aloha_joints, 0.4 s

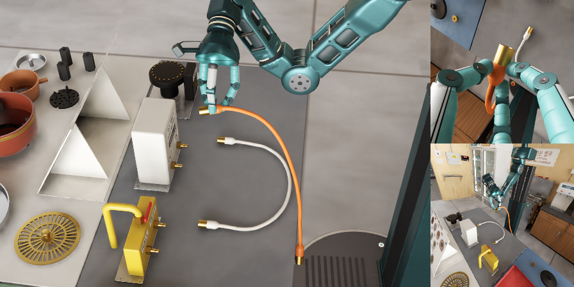R joints 4 29 118 72 -107 146, 471 139 1180, 5 43 -90, -16 -89 -43, 18, tips 0 -21 157, 12 7 156, -15 9 156. Torso joints 807. Base. Camera 363 1191 2070, 8 -72 -69, -100 -8 -3
[0.062, 0.503, 2.056, 1.251, -1.873, 2.556, 0.12, 0.000, -0.021, 0.157, 0.012, 0.007, 0.156, -0.015, 0.009, 0.156, 0.807, 0.000, 0.000, 0.000]

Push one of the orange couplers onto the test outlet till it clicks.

[0.072, 0.523, 2.067, 1.270, -1.882, 2.608, 0.02, 0.000, 0.010, 0.141, -0.004, -0.002, 0.148, -0.002, 0.001, 0.150, 0.807, 0.000, 0.000, 0.000]
